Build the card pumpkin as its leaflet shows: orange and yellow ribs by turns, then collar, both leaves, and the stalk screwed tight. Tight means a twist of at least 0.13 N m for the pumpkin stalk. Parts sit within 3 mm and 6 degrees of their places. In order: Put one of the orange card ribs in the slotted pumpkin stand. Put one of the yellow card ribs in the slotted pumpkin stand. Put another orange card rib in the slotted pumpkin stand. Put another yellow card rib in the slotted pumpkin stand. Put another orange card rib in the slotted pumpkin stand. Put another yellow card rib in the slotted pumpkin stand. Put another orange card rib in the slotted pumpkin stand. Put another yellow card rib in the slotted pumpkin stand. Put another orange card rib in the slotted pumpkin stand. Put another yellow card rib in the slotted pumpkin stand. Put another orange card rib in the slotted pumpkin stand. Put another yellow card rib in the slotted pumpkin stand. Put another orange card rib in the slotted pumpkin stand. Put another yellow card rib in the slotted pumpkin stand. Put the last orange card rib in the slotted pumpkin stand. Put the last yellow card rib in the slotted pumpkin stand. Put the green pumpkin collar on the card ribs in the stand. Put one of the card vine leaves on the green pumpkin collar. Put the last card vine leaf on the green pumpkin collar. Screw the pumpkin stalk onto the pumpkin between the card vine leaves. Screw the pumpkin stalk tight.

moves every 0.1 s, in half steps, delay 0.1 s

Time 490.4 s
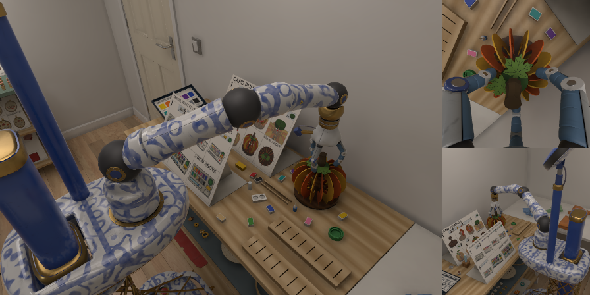C537 R576667442499600501566500575076t500454646i540523647m460523646e507589403

R500500500500476500500
R499498502500476500500
R499498502500478500500
R499498502500482500500
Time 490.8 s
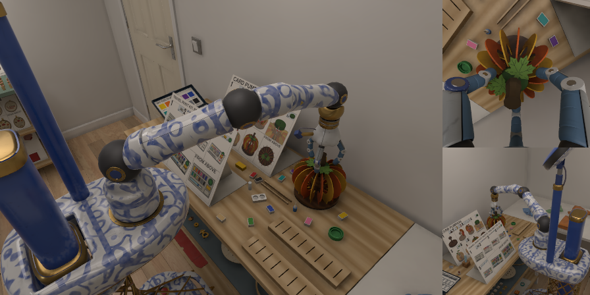C537 R576667442499600501551500586076t500454646i540523647m460523646e507590402

R500498500500486500500
R500500500500490500500
hold
hold
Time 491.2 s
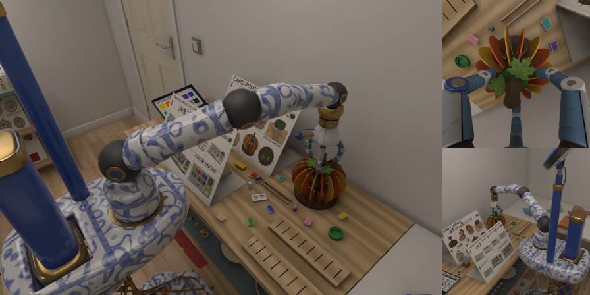C537 R576667442499600500543500590076t500454646i540523647m460523646e507590402

hold
hold
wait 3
R498500499500494500500
R498500499500490500500
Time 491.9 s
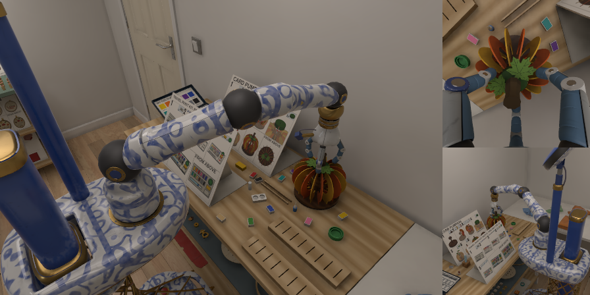C537 R576667442499600500543500590076t500454646i540523647m460523646e507590402

R500498500500488500500
R502498501500486500500
R500500500500488500500
R498500499500492500500
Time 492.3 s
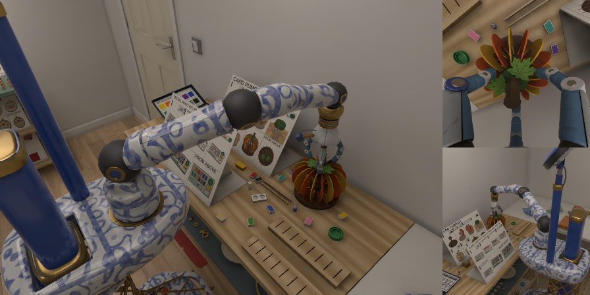C537 R576667442499600500534500594076t500454646i540523647m460523646e507590402

hold
hold
hold
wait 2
R500494500
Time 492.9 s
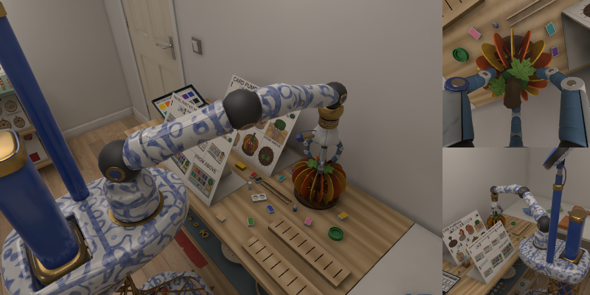C537 R576667442499600500531500595076t500454646i540523647m460523646e507590401

R500486500500498500500
R500482500500492500500
R501482498500486500500
R501484498500480500500
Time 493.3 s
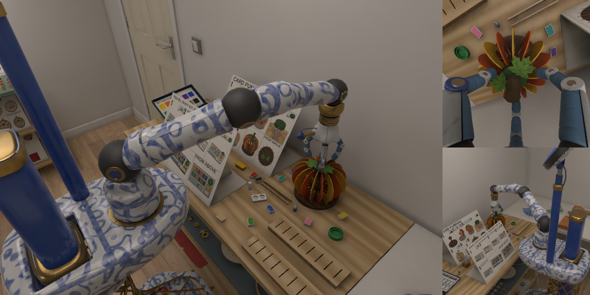C537 R576664442499600500527500596076t500454646i540523647m460523646e507589402

R501488498500472500500
R501490496500468500500
R501490496500466500500
R498488496500464500500e501502488
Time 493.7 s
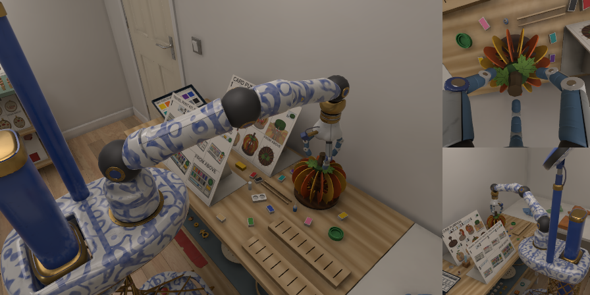C537 R576662441499600500505500600076t500454646i540523647m460523646e507588401

R498490496500462500500
R500494497500454500500
R500496500500444500500
R499500502500426500500
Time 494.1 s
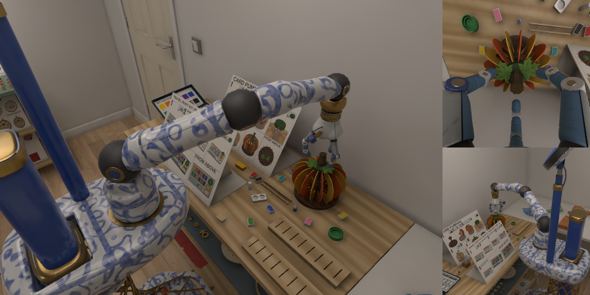C537 R576660441499600500472500596076t500454646i540523647m460523646e507588399

R499500502500410500500
R500500500500402500500
R500500500500404500500
R498500499500414500500e505510489
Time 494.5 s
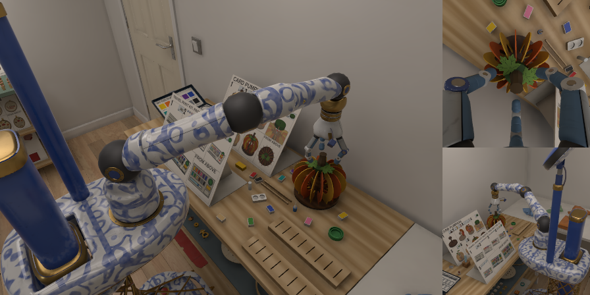C537 R576660441499600499417500556076t500454646i540523647m460523646e507590398

R498498499500428500500e505510489
R500498500500448500500
R500500500500466500500
R500500500500482500500
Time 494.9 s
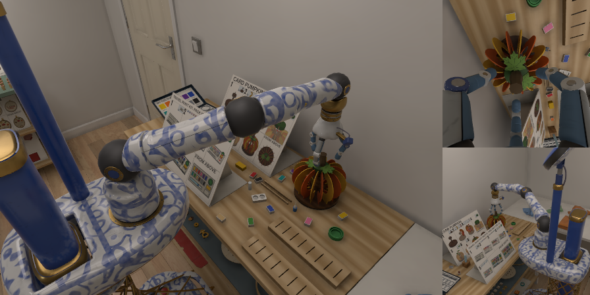C537 R576660441499600499401500511076t500454646i540523647m460523646e508592396

hold
hold
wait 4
Rt500505500i496498500m504498500
R499498502
